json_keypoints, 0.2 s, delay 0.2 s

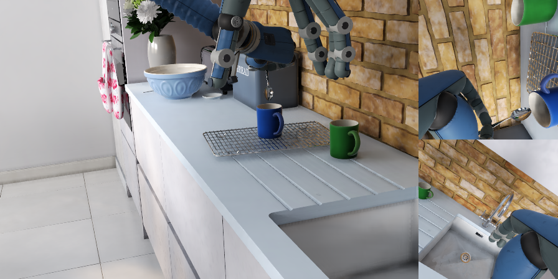R 685 -285 358, 0 0 -100, 100 0 0, 154, tips 26 -17 196, 37 167 198, 7 168 200, -22 168 194. L 974 451 234, 18 88 -44, -98 18 -4, 0, tips 30 -61 176, 34 -84 178, 11 -71 109, -18 -67 97. Camera 360 -1053 496, 26 92 -29, 96 -28 -6
{"right": {"points": [684.8, -284.8, 477.9, 597.8, -285.0, 358.0, 771.4, -285.0, 357.8], "thumb": [26.4, -17.2, 196.4], "index": [37.1, 167.1, 198.5], "middle": [7.0, 167.8, 199.6], "ring": [-22.1, 168.4, 193.7]}, "left": {"points": [952.6, 345.3, 286.0, 964.4, 452.9, 233.4, 984.1, 449.3, 234.1], "thumb": [29.9, -61.2, 175.7], "index": [33.7, -83.6, 178.1], "middle": [11.2, -70.5, 108.9], "ring": [-18.4, -66.9, 96.8]}}

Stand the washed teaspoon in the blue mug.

{"right": {"points": [685.1, -284.9, 477.6, 598.2, -285.0, 357.7, 771.8, -285.1, 357.5], "thumb": [26.3, -17.2, 196.4]}, "left": {"points": [952.8, 345.7, 278.2, 964.9, 452.8, 224.6, 984.5, 449.2, 225.4], "thumb": [30.4, -64.1, 174.3], "index": [34.6, -81.1, 176.9], "middle": [11.2, -69.9, 109.5], "ring": [-18.4, -66.3, 97.0]}}
